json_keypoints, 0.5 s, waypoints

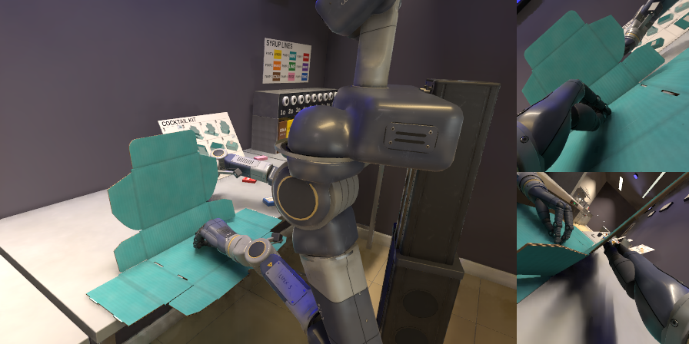R 532 -165 915, 6 52 -85, 5 85 52, 30, tips 53 104 76, 27 143 97, 4 154 102, -17 145 97, -40 122 85. L 402 -45 892, 64 -29 -71, -65 29 -70, 0, tips 13 -49 121, 22 -50 126, 4 -51 126, -12 -47 122, -27 -49 110. Base. Camera 11 665 1368, 32 -90 -31, -94 -35 4
{"right": {"points": [524.7, -227.0, 1017.2, 530.5, -185.9, 901.9, 532.8, -143.7, 927.7], "thumb": [52.7, 103.9, 75.6], "index": [27.2, 143.2, 97.1], "middle": [4.1, 153.5, 102.0], "ring": [-17.3, 145.1, 97.1], "little": [-39.8, 122.3, 85.2]}, "left": {"points": [325.1, -11.1, 977.6, 395.9, -42.4, 885.4, 408.8, -48.2, 899.5], "thumb": [13.2, -48.5, 121.5], "index": [21.9, -50.3, 125.7], "middle": [3.6, -50.8, 125.9], "ring": [-12.5, -47.4, 121.9], "little": [-27.2, -48.5, 109.5]}, "base": [0.0, 0.0, 0.000]}

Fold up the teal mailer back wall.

{"right": {"points": [525.2, -229.3, 1016.3, 531.0, -187.9, 901.2, 533.1, -146.6, 926.4], "thumb": [52.0, 105.0, 73.5], "index": [27.8, 143.8, 96.3], "middle": [4.5, 153.3, 102.2], "ring": [-17.3, 145.0, 97.3], "little": [-40.2, 122.9, 85.0]}, "left": {"points": [327.5, -12.3, 969.4, 397.4, -42.4, 876.0, 410.6, -48.2, 889.9], "thumb": [16.1, -48.0, 121.9], "index": [20.7, -45.1, 123.9], "middle": [4.2, -46.9, 124.7], "ring": [-12.5, -47.3, 121.9], "little": [-27.1, -49.5, 109.5]}, "base": [0.1, 0.0, 0.001]}
